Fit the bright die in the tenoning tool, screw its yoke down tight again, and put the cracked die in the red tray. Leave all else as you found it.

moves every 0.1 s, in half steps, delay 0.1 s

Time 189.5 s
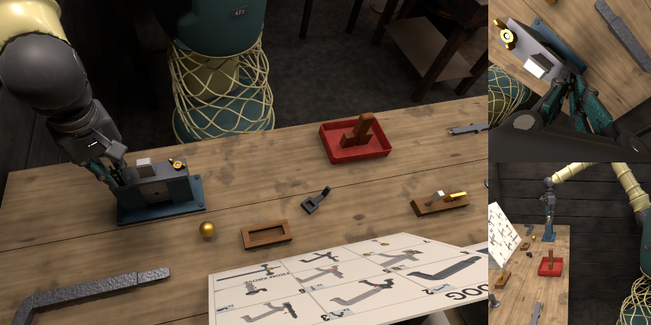C557 R441621321501600500410501456012e403506421

R500502500500620503500e608470512
R500502500500620503500
R500502500501620501500
R500502500501620501500
R500502500500620503500e612498502
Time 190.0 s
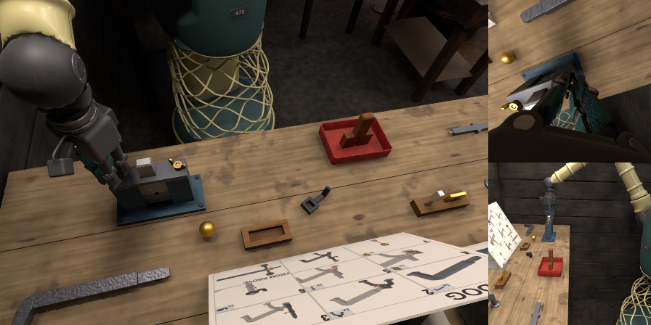C557 R441621321501600500415501553012e426501424

R500502500500620503500
R501502501501620501500
R501502501501618501500
R501502501500618503500
R501502499500620503500
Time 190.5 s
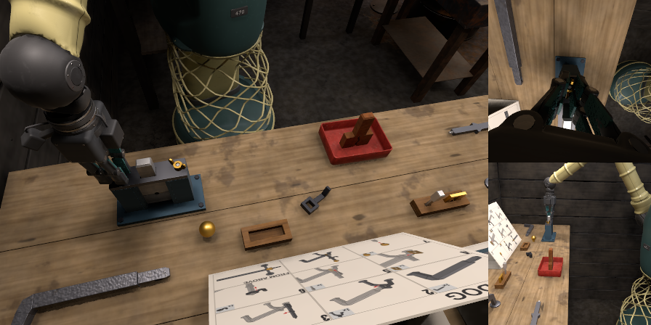C557 R441621321501600500511500599012e455503425

R501502499501592501500
R501500499501544501500
R500500500500512503514
hold
hold
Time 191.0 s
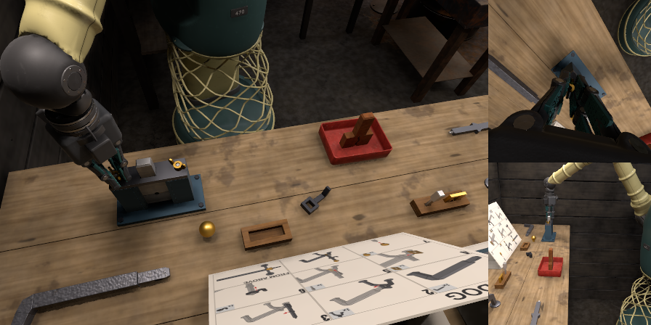C557 R441621321500600500569500572018e472508424

hold
R500490500500472500500
R501472501500424500500e431468514
R499466501501392499500e400460517
R499476501501382499500e393468513
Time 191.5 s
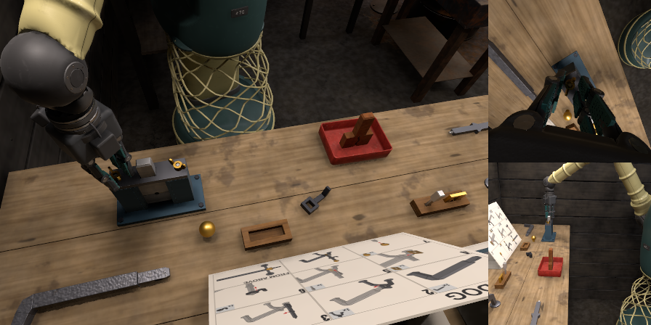C557 R441619321499600500548500588026e466505425

R501492499500380500500e394478506
R503498500500380500500e393484502
R500498503500380500500
R499500501500382500500
R501500501501382499500
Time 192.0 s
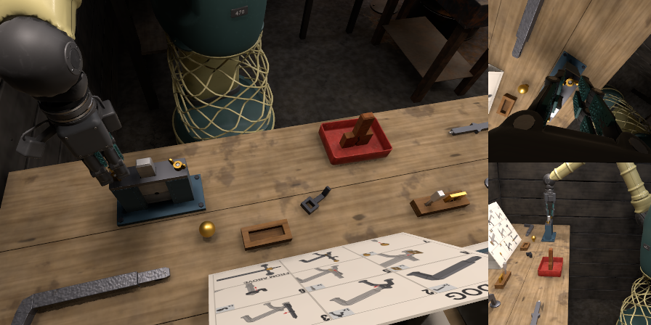C557 R441615321499600500442500581026e437499427

R501500501501382499500
R500500500500380500500e385522489
R500504500499380499500
R499516501501382499500
R500528503500382500500
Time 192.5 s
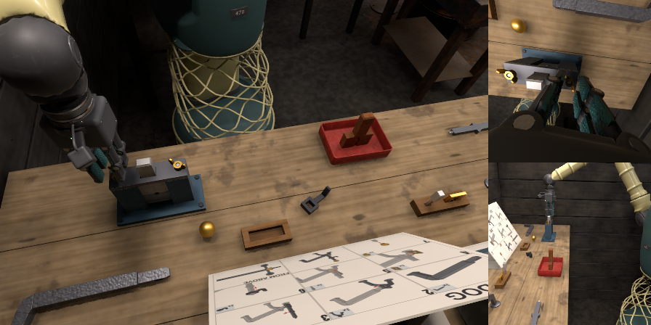C557 R441616321500600500402500483026e408504423

R501528501500408500500
R501514501500456500500
R501502501500490500474
hold
hold
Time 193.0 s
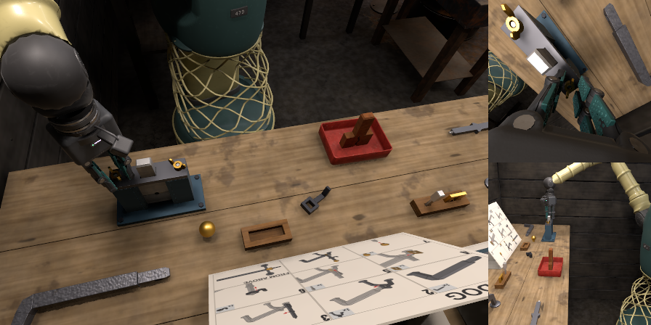C557 R441621321500600500432500427024e394511419

hold
R501500501500528500500
R501500501500574500500e552476509
R501502501500608500500
R501502501500620500500
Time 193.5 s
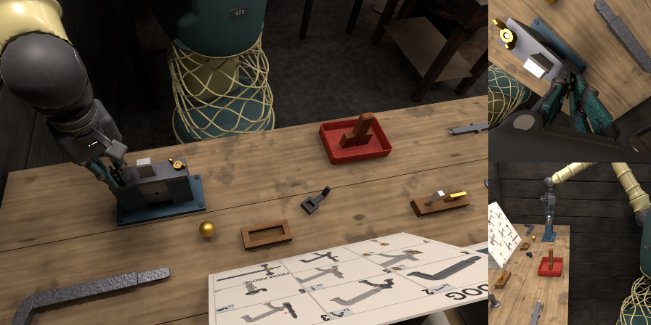C557 R441621321500600500416500446012e399508420

R501502501501620501500
R501502501501620501500e612476508
R501502501501620501500
R501502501500620503500
R501502501501620504500e616498504
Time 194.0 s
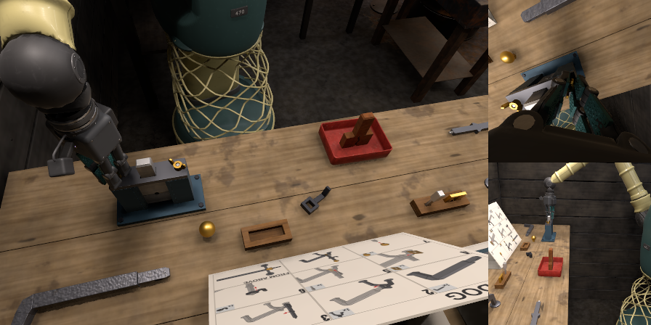C557 R441621321501600500421501562012e432500424

R501502501503620503500
R501502501501622501500
R501502501501620501500
R501500501500620503500
R500500500500620503500
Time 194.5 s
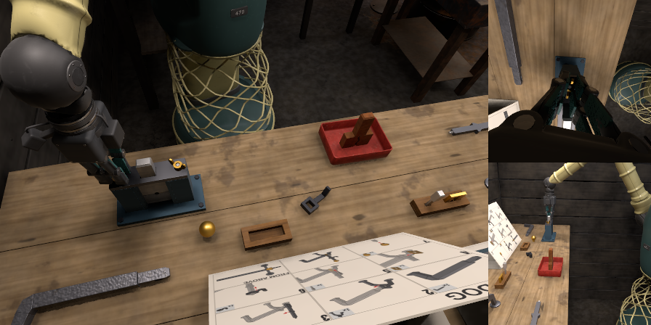C557 R441621321501600500510500599012e455503425

R500500500500592503500
R500500500500546503500
hold
R500500500500500500500
hold
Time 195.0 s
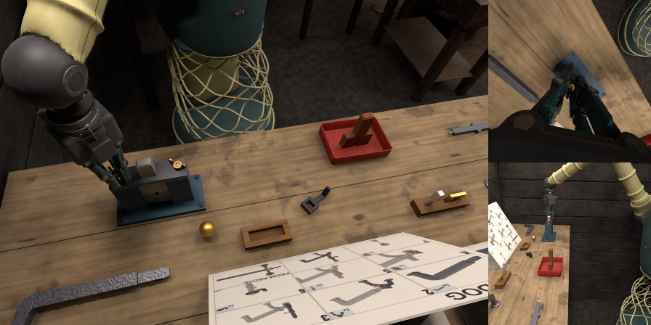C557 R441621321500600500569500573012e472508424

R500500500500500500514
hold
hold
hold
R501490501500472500500
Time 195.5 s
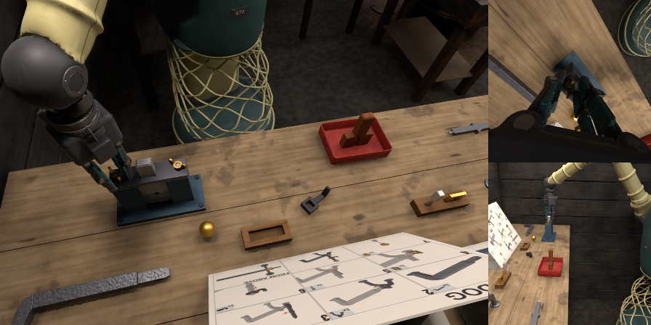C557 R441621321500600500569500573026e472508424

R500474503500424500500e434468517
R497468503500392500500e403460520
R499476501500382500500e394466515
R503490500500382500500
R503498500501382499500
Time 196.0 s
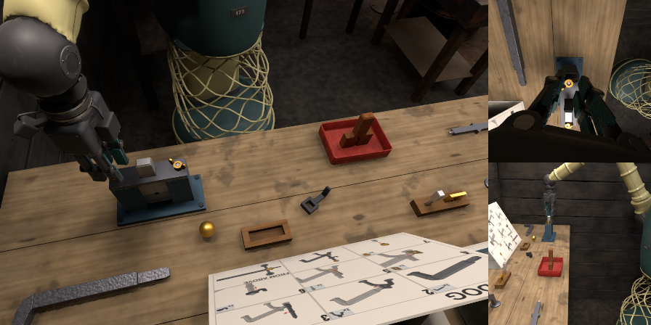C557 R441616321499600500494500600026e454501427

R500500500501380499500
R499500499500380500500
R500500500500382500500
R501498501500382500500e385512492
R501502501501380499500
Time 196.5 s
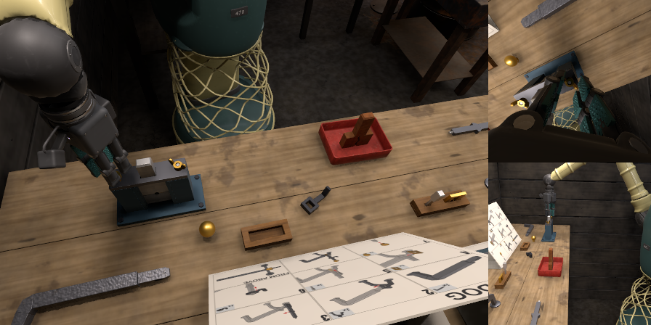C557 R441616321499600500404499528026e420501425

R500506500501380499500
R500516500500382500500
R501526501499382499500
R501526501499408499500e422542477
R500516500500456500500
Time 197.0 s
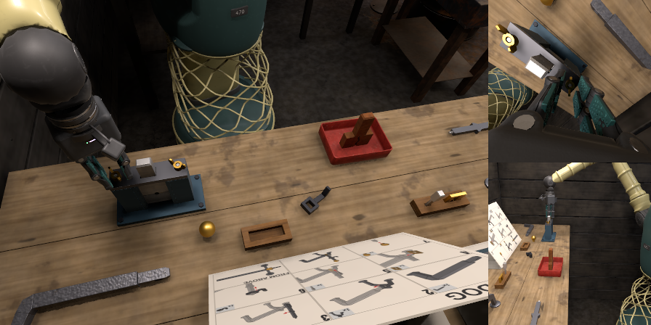C557 R441620321500600500428500430026e394510419

R501502501500490500474
hold
hold
hold
hold
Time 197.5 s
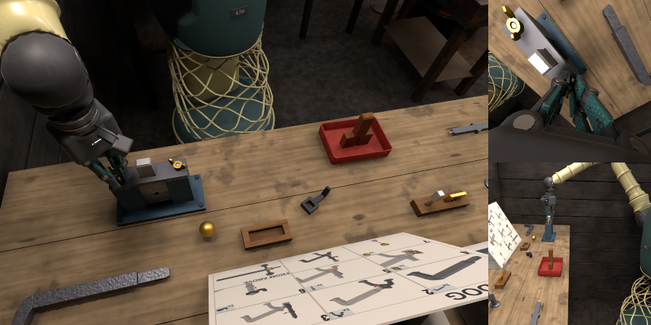C557 R441621321500600500432500427012e393511419

hold
R501502501500526500500
R501502501500574500500
R501502501501608501500
R501502501501620501500e602466512
R501502501501622501500
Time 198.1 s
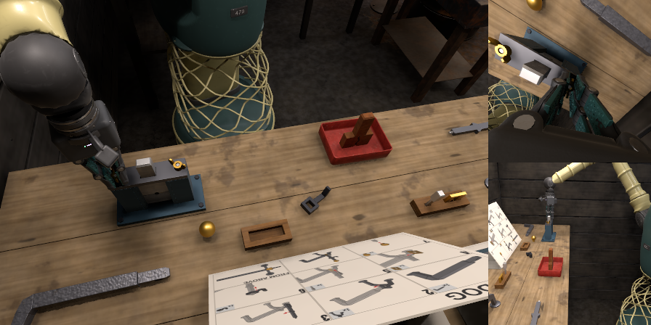C557 R441621321501600500403501476012e409504422

R501502501501620501500
R501502501501622501500
R501502501500620503500e615490505
R501502501500620503500
R500502500501620501500
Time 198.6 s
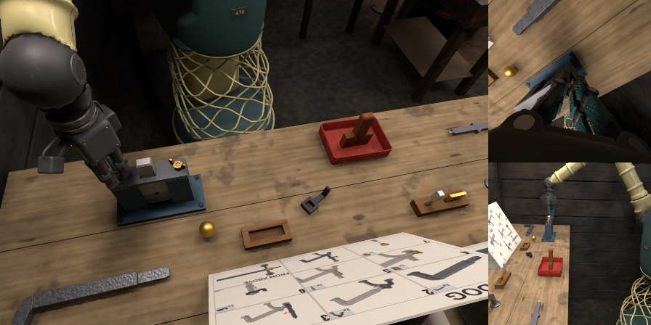C557 R441621321501600499429501570012e432501424

R500502500501622501500
R501502501501622501500
R501502501501620501500e609526497
R500502500503620503500
R500502500501594504500
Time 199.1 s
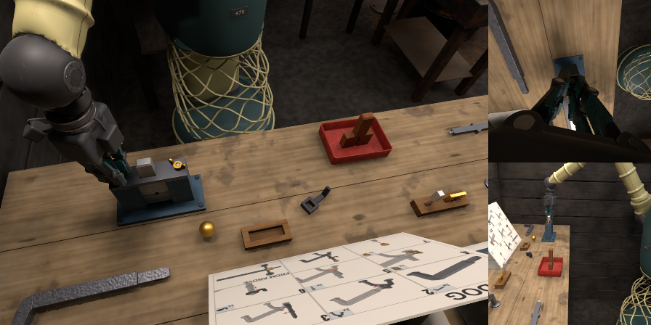C557 R441621321501600500532500595012e460504425

R500502500500546503500
hold
hold
R500500500
hold
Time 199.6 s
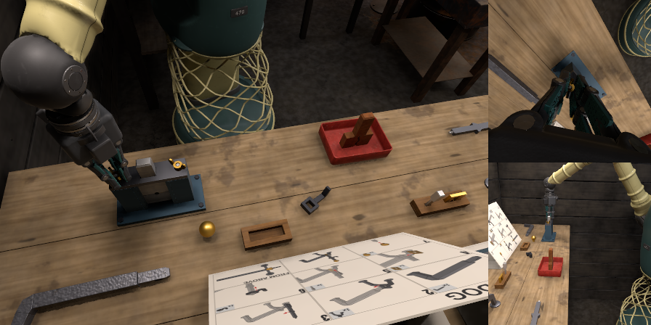C557 R441621321500600500568500573012e472508424

hold
hold
R500500500500500500514
hold
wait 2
R501498501500496500500
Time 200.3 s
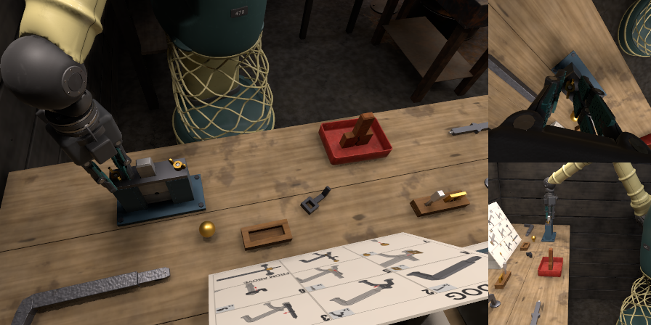C557 R441621321500600500569500573026e472508424

R501486501500460500500
R501470501500414500500
R499470501500388500500
R499482501500380500500
R501496499500380500500
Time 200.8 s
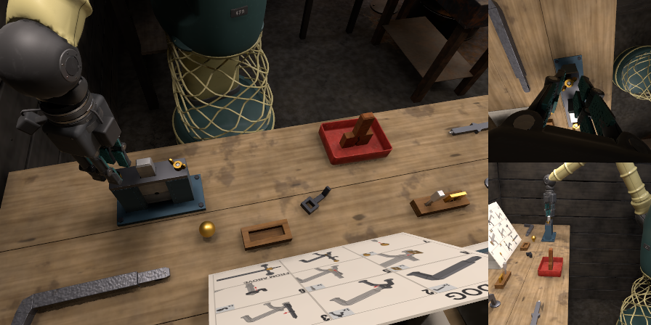C557 R441616322500600500510500599026e459503426

R501498499500380500500e388486501
R500498500500382500500
R500498500501382499500
R501500501501382499500
R501500501500380500500
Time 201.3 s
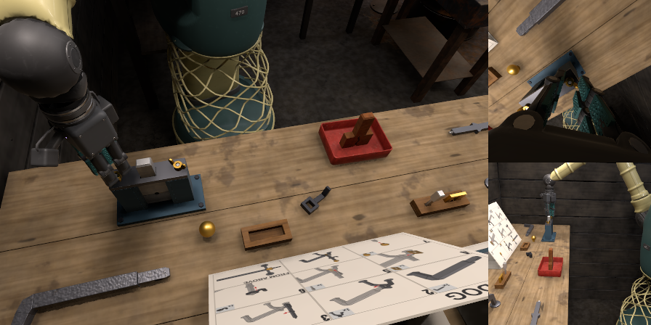C557 R441616321500600500409500542026e425500425

R501502501499380499500e388522489
R501506501500382500500
R500520500500382500500
R500532500500384500500e400548471
R499526501500422500500
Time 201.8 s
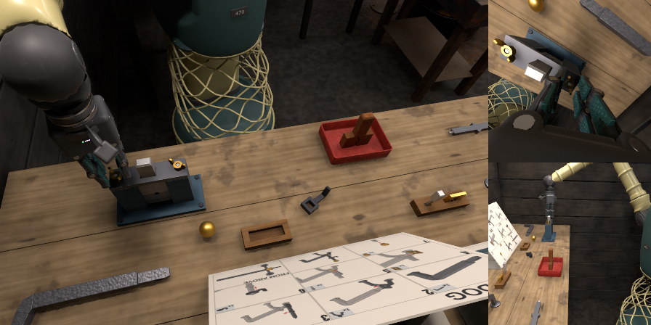C557 R441619321500600500416500446026e403506422

R499512501501470499474
R504500501500494500500
hold
hold
R500498500500504500500
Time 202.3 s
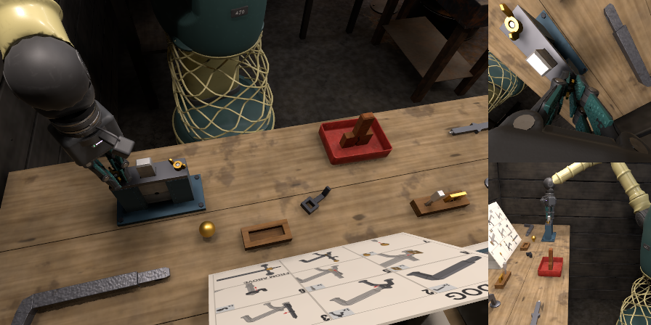C557 R441621321500600500432500427012e394511419

R500498500500538500500
R500498500500580500500
R501498501500604500500
R501498501500608500500e591470513
R501498501501608501500
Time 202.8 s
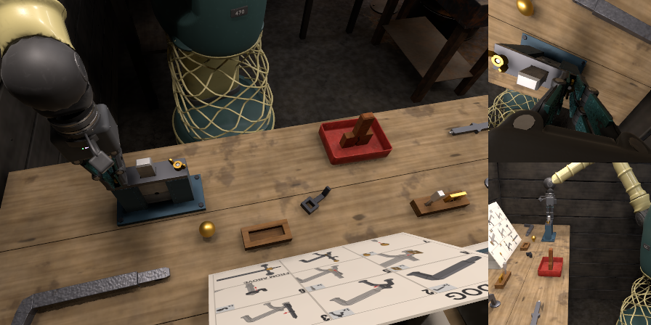C557 R441622321501600500403501478012e405506421

R500498500500608503500
R500498500500608503500e601484508
R500498500500608503500
R500498500501608501500
R500498500501608501500
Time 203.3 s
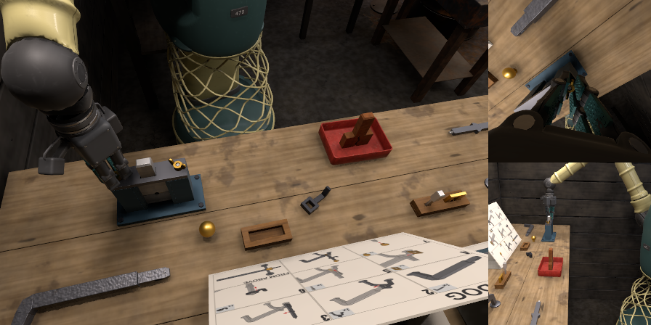C557 R441622321501600500437501578012e435501424

R501498501500608503500
R501498501500608503500e599512501
R501498501500606503500
R500498500500606503500
R500498500501608501500
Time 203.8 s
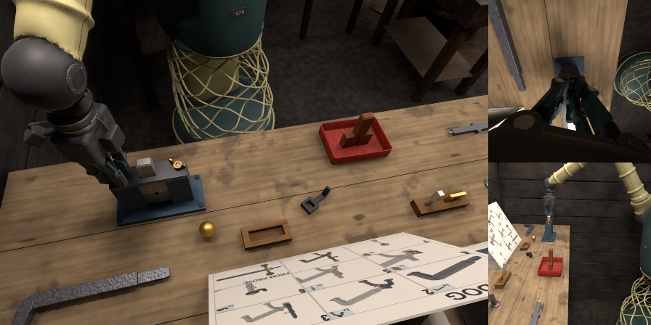C557 R441622321501600500533500595012e461505424

R503498500501608501500
R501498499500602503500
R501496499500596503500
R501496499500582503500
R501498499499568501500
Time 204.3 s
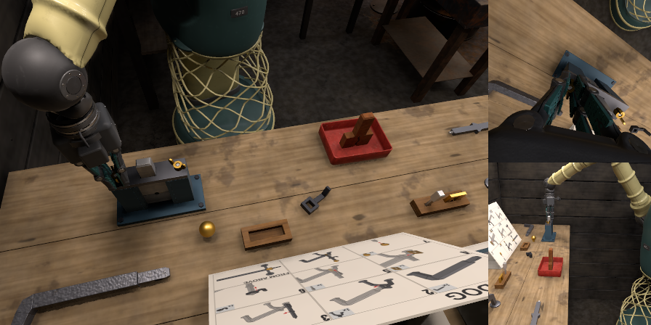C557 R441622321500600500595500532012e483514423

R501498501499556501500
R501498501500544500500
R500498500500532500500
R500496500500522500500
R500496500500514500500
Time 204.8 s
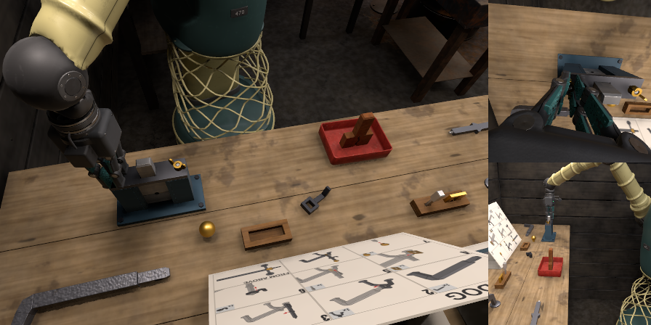C557 R441622321500600500600500497011e489518422

hold
hold
R501498501500500500500
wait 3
R501498501500500500517
hold
hold
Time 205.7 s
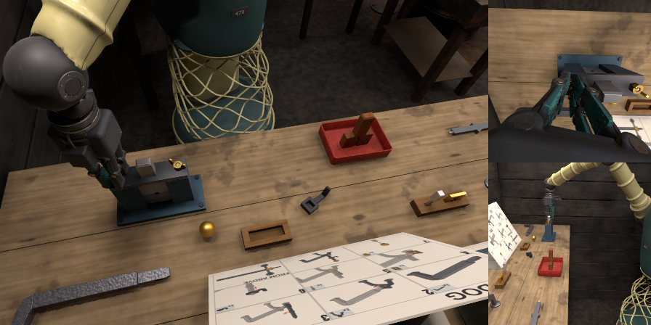C557 R441622321500600500600500496013e490518422

hold
R499496501
R499478501500502500500
R500456500500500500500
R503434500500492500500
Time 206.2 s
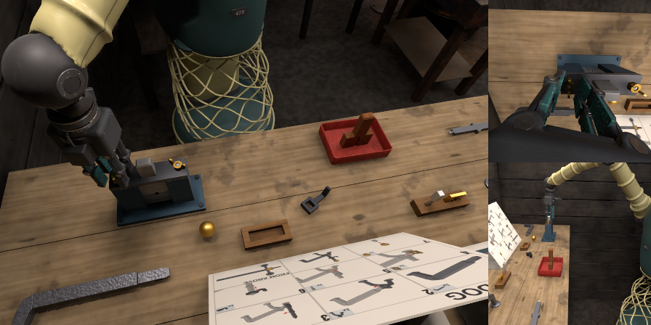C557 R441618321500600500600500495028e490517424

R504422501500480500540
R503416503500458500540
R501418501500446500540
R500434500500452500500
R500458500500466500500
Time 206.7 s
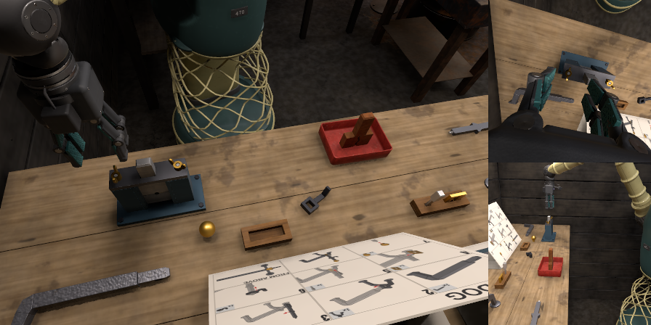C557 R441597322500600499596500527070e482508431

R503482500
R500494500500496500500
hold
hold
hold
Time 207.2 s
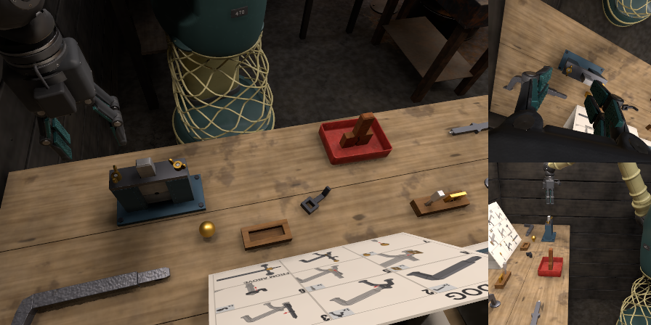C557 R441594322500600500593500537070e480507432

hold
hold
hold
hold
hold
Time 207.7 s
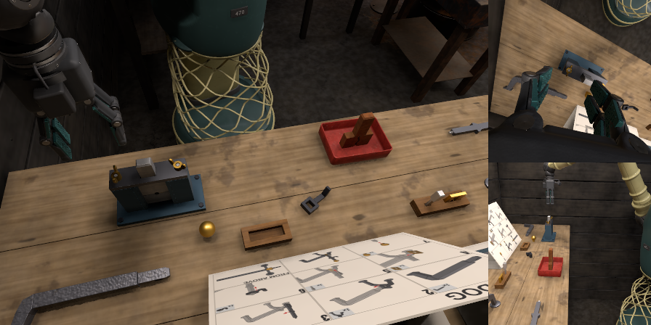C557 R441594322500600500593500537070e480507432

hold
hold
hold
hold
hold
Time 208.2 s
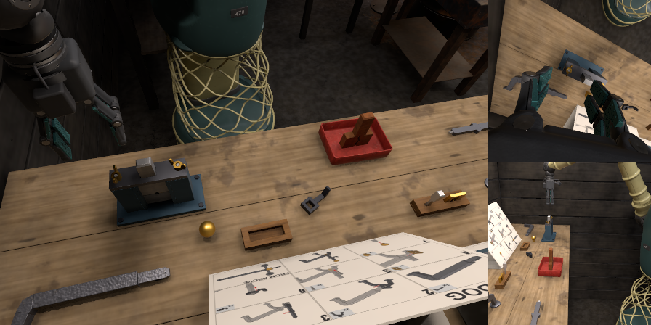C557 R441594322500600500593500537070e480507432

done
